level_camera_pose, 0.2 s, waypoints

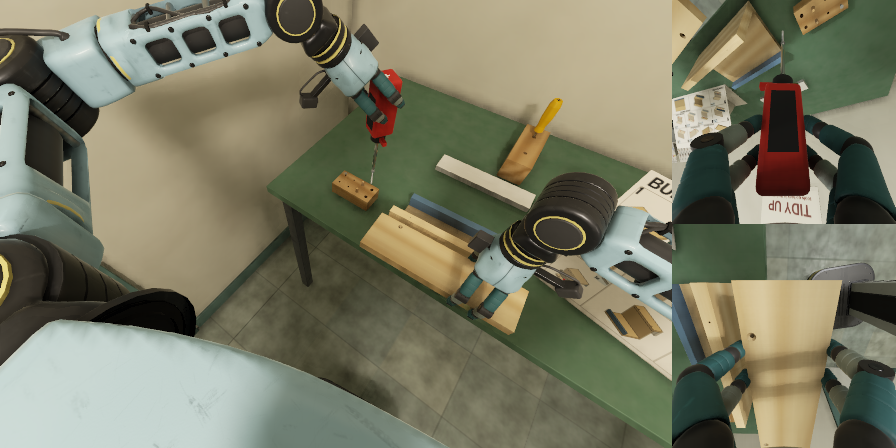R 233 477 193, -6 100 4, -57 0 -82, 72, tips 19 -42 130, 19 47 131, -19 46 131, -19 -42 131. L 81 312 462, 61 75 24, -36 -1 93, 34, tips 19 24 130, 19 -27 131, -19 -27 130, -19 23 131. Base. Head 27 56. Camera 678, 0 83 55, 100 0 0
R558619298494600504443500418072t500500500i500500500m500500500r500500500 L520578365561575524464499593034t500500500i500500500m500500500r500500500 B500500500 E500500

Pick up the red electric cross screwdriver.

R558619298493600505443500418057t500541488i500437475m500437475r500558473 L528570354561575524465500593020t500465484i500552461m500552460r500450463
